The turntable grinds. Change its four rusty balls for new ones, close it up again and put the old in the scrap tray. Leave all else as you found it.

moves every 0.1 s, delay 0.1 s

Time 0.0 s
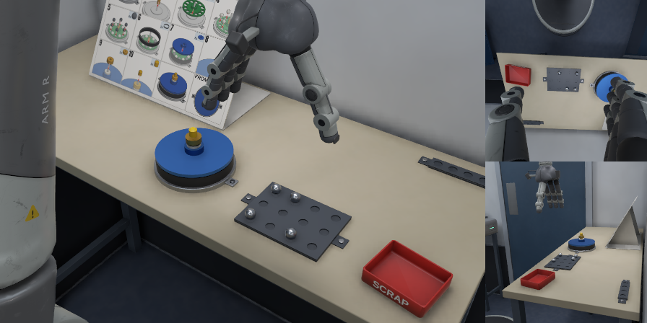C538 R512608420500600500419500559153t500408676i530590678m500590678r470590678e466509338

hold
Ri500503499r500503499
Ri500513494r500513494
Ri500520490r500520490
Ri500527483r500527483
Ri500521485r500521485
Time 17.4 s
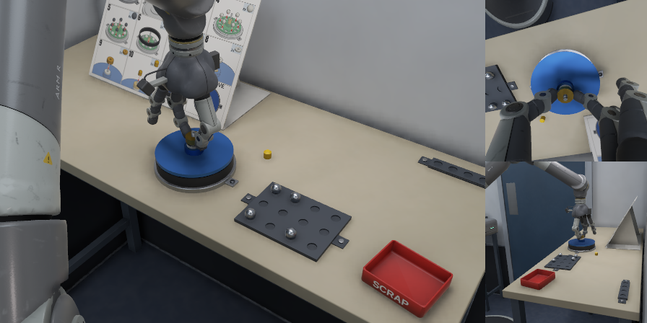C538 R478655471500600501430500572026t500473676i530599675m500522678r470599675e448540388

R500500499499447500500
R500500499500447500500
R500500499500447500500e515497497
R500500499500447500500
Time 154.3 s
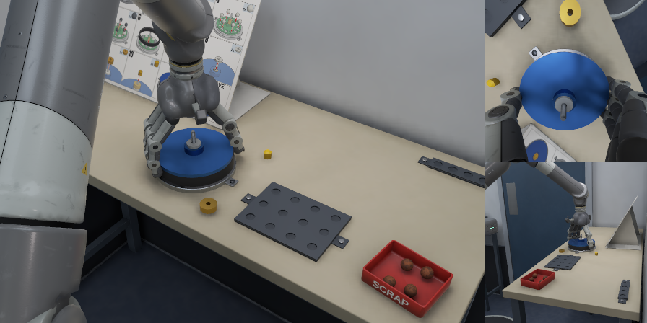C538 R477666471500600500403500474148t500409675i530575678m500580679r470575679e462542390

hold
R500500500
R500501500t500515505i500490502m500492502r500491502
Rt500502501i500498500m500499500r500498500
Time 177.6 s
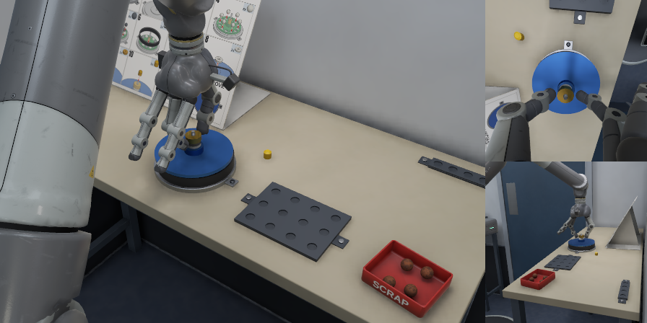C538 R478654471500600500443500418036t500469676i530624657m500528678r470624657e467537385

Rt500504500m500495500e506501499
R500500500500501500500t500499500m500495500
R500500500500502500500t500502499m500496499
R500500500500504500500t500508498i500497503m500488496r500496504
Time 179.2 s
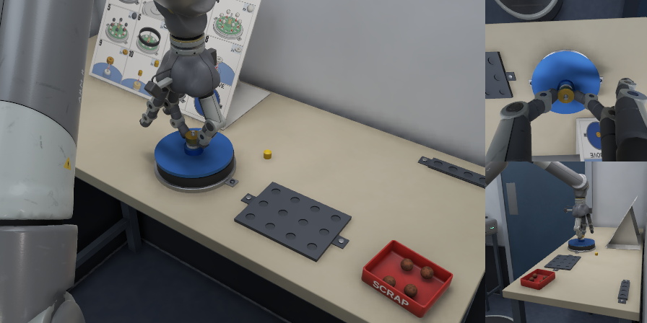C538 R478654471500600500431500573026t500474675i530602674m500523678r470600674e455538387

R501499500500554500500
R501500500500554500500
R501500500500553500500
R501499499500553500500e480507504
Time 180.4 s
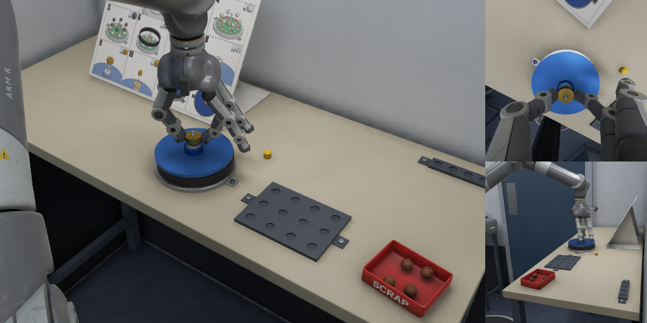C538 R478654471500600500599500484026t500474675i530602674m500523678r470599675e430549392

R500499499500554500500
R500499499500553500500e481520505
R500500500500552500500e479525506
R500499500500551500500
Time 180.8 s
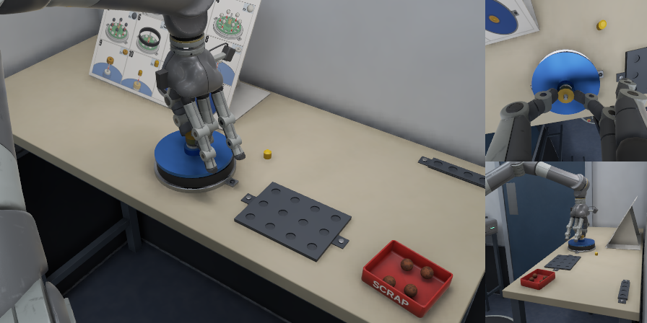C538 R478654471500600500555500416026t500474675i530602674m500522678r470599675e422556394

R500499500500552500500e483525505
R500499500500553500500
R500499500500553500500
R500499500500553500500
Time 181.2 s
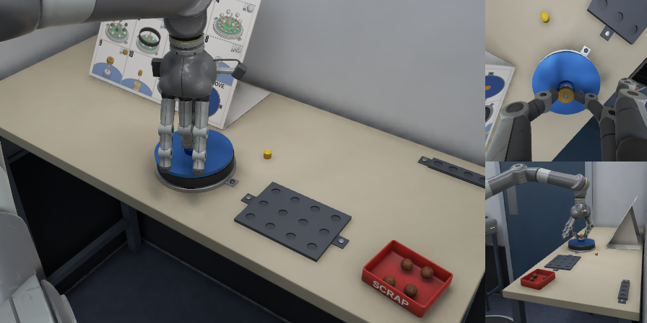C538 R478654471500600500476500403026t500474675i530602674m500523678r470599675e415568397

R500499500500553500500
R500499501500551500500
R500499501500539500500e495522504
R500499500500524500500e496519503
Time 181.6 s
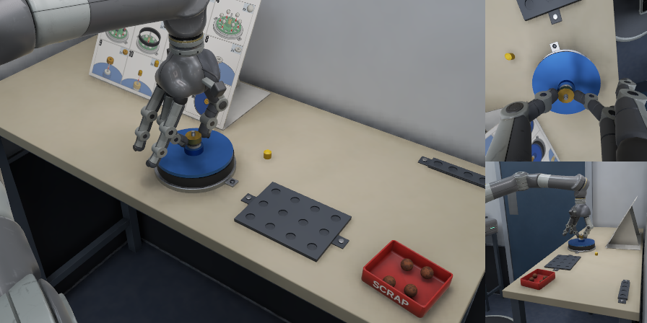C538 R478655471500600500413500451025t500474675i530602674m500523678r470599675e411578399

R500499500500512500500
hold
hold
Rt500511497i500505497m500482494e500504501
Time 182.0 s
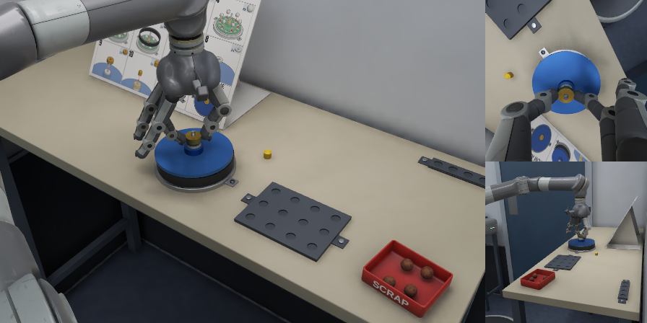C538 R478655471500600500404500473025t500474675i530602674m500523678r470599675e410584399

R500499500500499500500t500504499i500502499m500493498e499508501
R500499500500498500500t500499500i500499500m500501500e499508501
R500500500500496500500t500498500i500498501m500502500e499507501
R500500500500490500500t500497500m500503500e500500500
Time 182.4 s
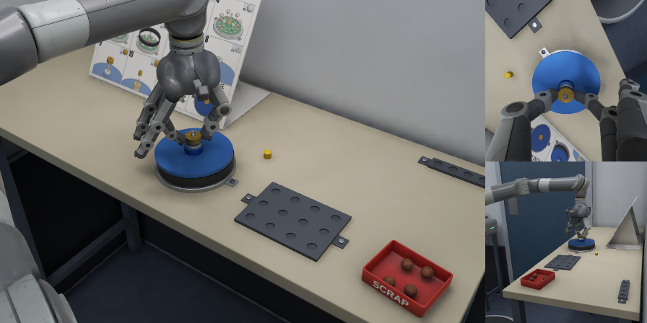C538 R478654471500600500404500471028t500473676i530603673m500524678r470599675e410586400

R500500500500482500500t500496500i500497502m500503500
R500500499500469500500i500502499m500504500r500505497
R500500499500457500500t500499500i500509494r500510494
R501499499500453500500t500499500i500515490r500514491
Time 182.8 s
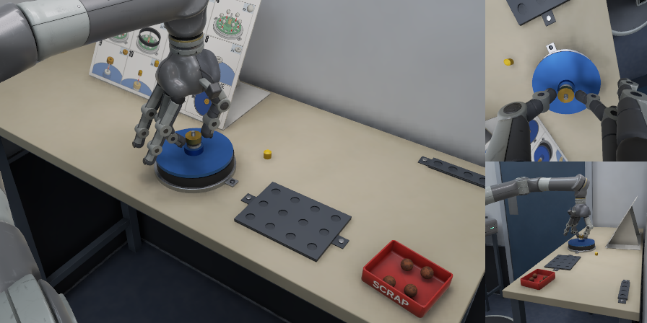C538 R478655471500600500417500444035t500469676i530601674m500527678r470600675e410583399

R500499499500455500500i500511493r500515490
R500500500500454500500i500510492r500514490
R500500500500452500500i500507494r500511491
R501499499500450500500i500506495
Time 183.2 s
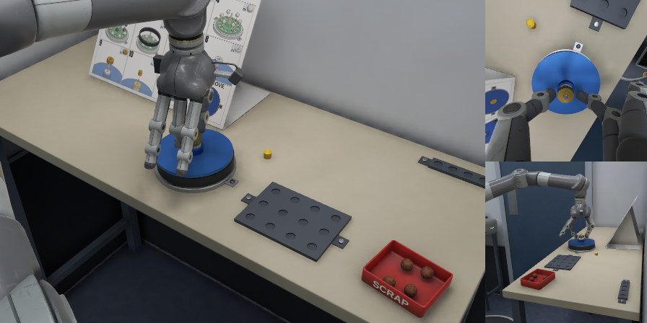C538 R478655471500600500475500403038t500469676i530615665m500529678r470617663e413572398

R501499499500450500500r500503497
R500499500500450500500r500505496
R500500500500450500500i500505496r500503497
R501500500500450500500i500505496r500504496
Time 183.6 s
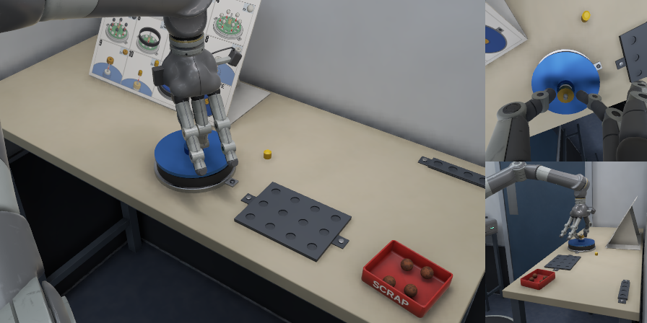C538 R478654471500600500550500414038t500468676i530618663m500529678r470621660e419561396

R501499499500450500500i500505496r500502498e514483496
R500499500500450501500i500504496
R500500500500451500500
R501499500501450500500i500503497
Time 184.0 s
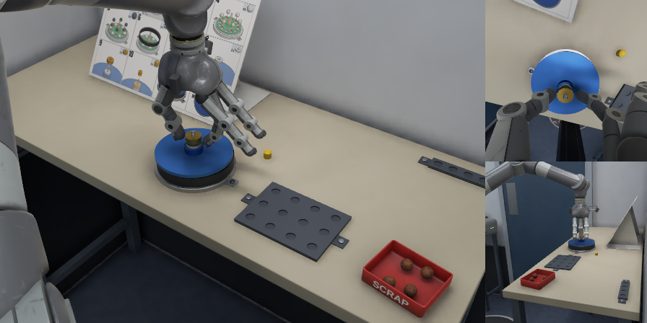C538 R478655471500600500597500475038t500468676i530622659m500529678r470625657e426553394

R500499500500450500500i500503497e516486496
R501499500500450500500
R500500500500450500500
R500500500500450500500
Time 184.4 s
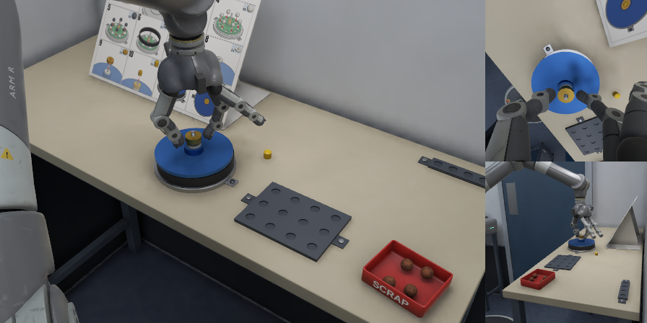C538 R478654471500600500587500550038t500468676i530621661m500529678r470625656e434546392

R500500500500451500500i500503497e516493497
R500500501500451500500
R500500500500450500500
R501499500500450500500i500503497
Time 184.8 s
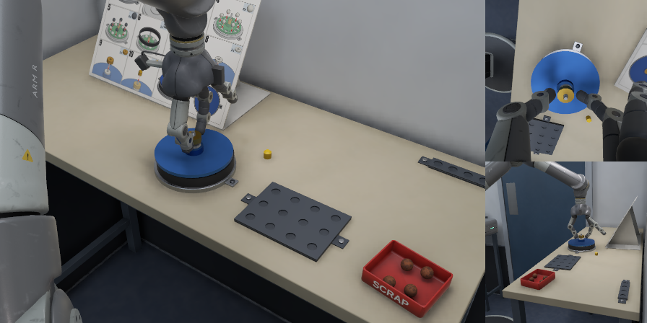C538 R478655471500600500527500596038t500468676i530619662m500529678r470625656e442542390

R500499500499450500500e515495498
R499500500500450500500i500503497
R499500500500450500500i500507494
R501499499500450500500i500507494
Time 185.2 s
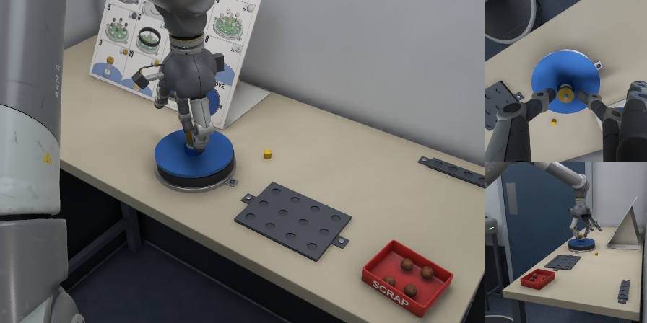C538 R478655471500600500450500587038t500468676i530618663m500529678r470625656e449539388

R500500500500450500500i500507493e514498498
R500500500500451500500i500503497
R500500500500451500500
R500500499500450500500
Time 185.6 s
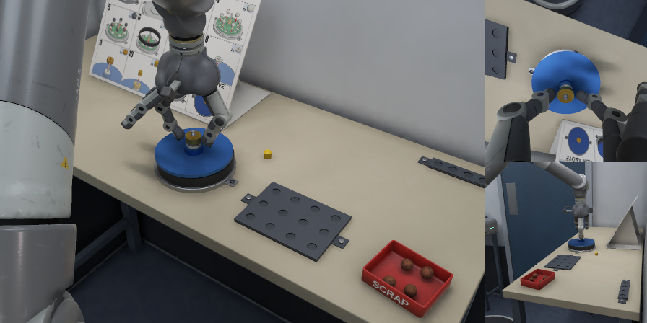C538 R478654471500600500404500527038t500468676i530624657m500529678r470625656e456538387

R500500499500450500500
R499500500500450500500e513500498
R500500499499451500500
R500500499499460500500
